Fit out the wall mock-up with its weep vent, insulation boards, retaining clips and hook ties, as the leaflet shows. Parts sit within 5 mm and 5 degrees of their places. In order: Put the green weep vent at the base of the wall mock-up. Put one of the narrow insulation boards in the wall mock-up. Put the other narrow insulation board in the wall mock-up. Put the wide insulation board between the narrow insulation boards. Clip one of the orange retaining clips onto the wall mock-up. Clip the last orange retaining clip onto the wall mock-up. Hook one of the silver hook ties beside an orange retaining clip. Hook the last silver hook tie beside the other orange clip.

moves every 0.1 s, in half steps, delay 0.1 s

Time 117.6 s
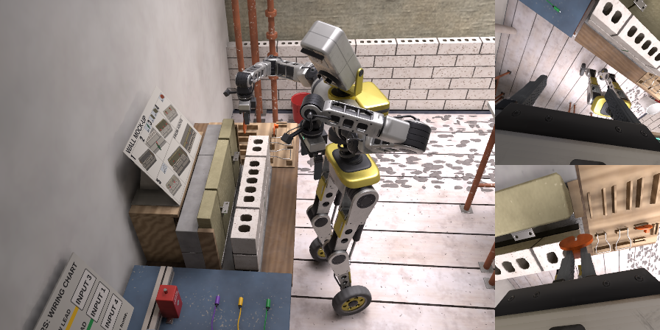C541 R478783648500600500512500599013e507749710 L533725508500600500478500597110e601689493

R473500428e446482449
R472502430500500500500e449478446
R470504431e455480444
R471506435
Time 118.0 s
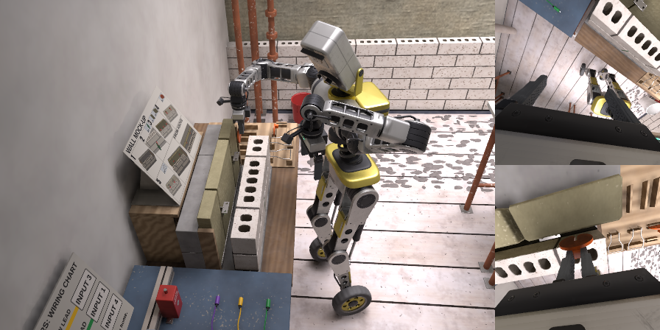C541 R471784632501600500512500599013e496745698 L533725508500600500478500597110e601689493

R475514440
R478520450
R484518463
R489512475
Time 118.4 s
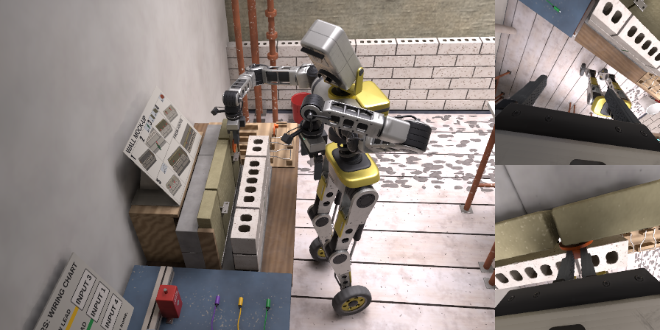C541 R467787621500600500512500599013e491746687 L533725508500600500478500597110e601689492

R495506488
R499502496
hold
hold
hold
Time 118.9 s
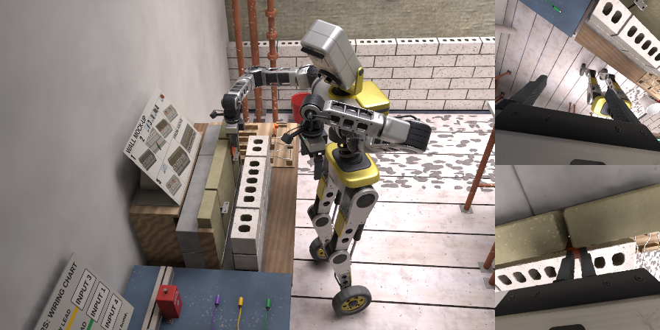C541 R466788619500600500512500599013e490747686 L533725508500600500478500597110e601689492

R500500497
R498500494
R495500491
R495500494
R497500497
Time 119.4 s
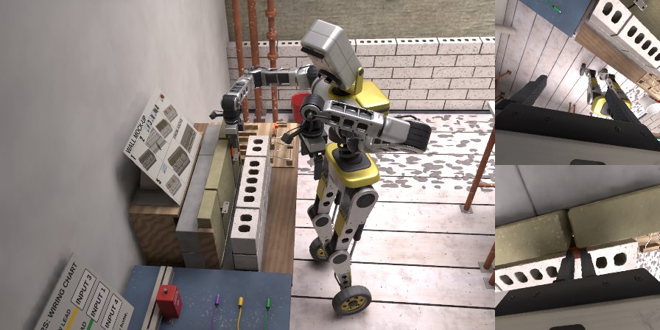C541 R466788618500600500512500599013e489747685 L533725508500600500478500597110e601689492

R499500498
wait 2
R500502500
R502504499
R502508499
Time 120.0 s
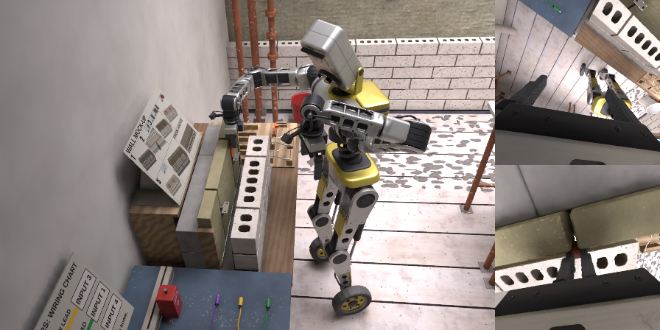C541 R465789617500600500512500599013e489747684 L533725508500600500478500597110e601689492

R502510499
R500512500
R498512501
R498512501
